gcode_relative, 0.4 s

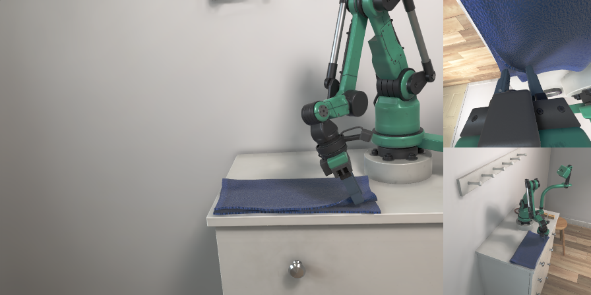R 204 57 28, -28 27 -92, -71 -71 0, 28. Camera 892 661 402, -52 -81 -28, -82 56 -10

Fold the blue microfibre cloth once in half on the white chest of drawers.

G91 G1 X3.3 Y-10.3 Z46.0
